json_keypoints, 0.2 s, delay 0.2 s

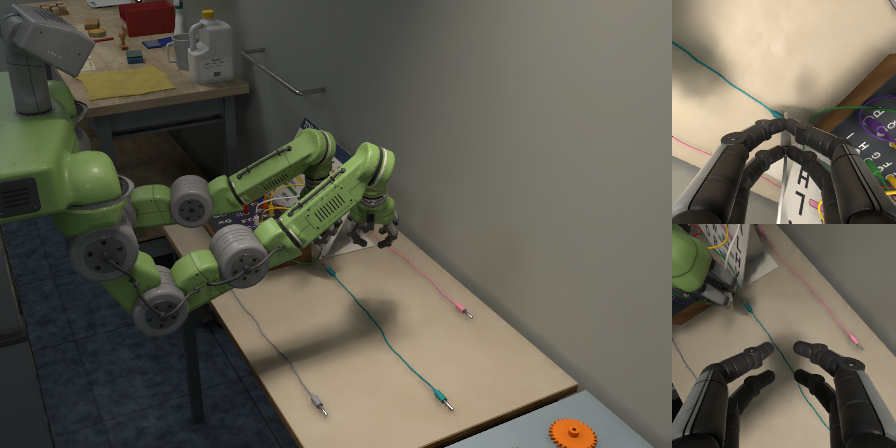R 666 -129 221, 26 38 -89, 83 -56 0, 21, tips 18 -18 146, 18 18 147, -18 19 147, -18 -19 146. L 637 68 124, 10 6 -99, -59 81 -1, 0, tips 18 7 146, 18 -4 146, -18 -6 146, -18 11 147. Base. Camera -60 -1360 1051, 40 78 -49, 89 -45 1
{"right": {"points": [634.6, -175.2, 327.8, 648.9, -117.8, 221.4, 682.6, -140.8, 221.3], "thumb": [18.2, -18.3, 146.3], "index": [18.4, 18.4, 146.7], "middle": [-18.4, 18.9, 146.9], "ring": [-18.4, -18.8, 146.4]}, "left": {"points": [624.6, 60.6, 242.8, 631.2, 76.1, 123.6, 642.9, 59.9, 123.8], "thumb": [18.3, 6.7, 145.9], "index": [18.4, -3.6, 146.3], "middle": [-18.4, -5.7, 146.4], "ring": [-18.4, 11.1, 146.5]}, "base": [0.0, 0.0, 0.000]}

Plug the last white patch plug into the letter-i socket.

{"right": {"points": [634.2, -175.1, 327.7, 648.5, -117.7, 221.3, 682.4, -140.8, 221.3], "index": [18.4, 18.5, 146.6], "middle": [-18.4, 18.8, 147.0], "ring": [-18.4, -19.5, 146.3]}, "left": {"points": [579.5, 129.0, 267.5, 622.3, 150.5, 157.0, 627.4, 131.2, 157.0], "thumb": [18.3, -7.8, 138.2], "index": [18.4, 18.5, 133.7], "middle": [-18.4, 15.2, 134.3], "ring": [-18.4, -11.4, 135.1]}, "base": [0.0, 0.2, 0.000]}
